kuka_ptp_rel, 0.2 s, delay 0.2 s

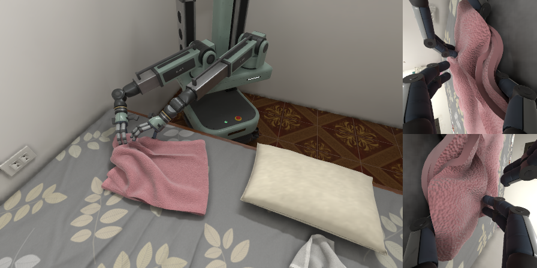R joints 80 79 88 62 -67 -90, 348 -698 44, 85 -15 -50, 49 -9 87, 45, tips 0 -32 145, 12 30 147, -12 30 146. L joints -65 82 233 -152 22 148, 376 -625 58, 21 -86 -46, -11 45 -89, 71, tips 0 45 146, 12 -43 147, -12 -43 147. Torso joints 193. Camera 1068 -612 775, -63 28 -73, 39 92 1

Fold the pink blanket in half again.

R: PTP_REL {A1 -0.19, A2 0.32, A3 -0.6, A4 -0.57, A5 0.20, A6 0.24}
R: GRIP(58.6)
R: SET_thumb({thumb_x 0.0, thumb_y -1.6, thumb_z 0.0})
R: SET_index({index_x 0.0, index_y 1.4, index_z 0.0})
R: SET_middle({middle_x 0.0, middle_y 1.2, middle_z 0.0})
L: GRIP(71.8)
